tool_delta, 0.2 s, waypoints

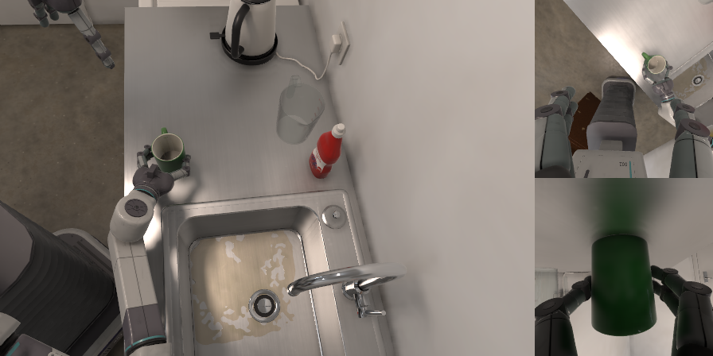R -153 892 435, 18 46 87, -98 0 20, 69, tips 0 -46 145, 12 40 146, -12 41 146. L -280 556 496, 0 100 0, 80 0 -60, 126, tips 0 75 145, 12 -74 147, -12 -74 147. Camera 945, 11 91 39, 99 -12 0

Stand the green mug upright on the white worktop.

R501500500500500500485t500514499i500488499m500488499 L500500500
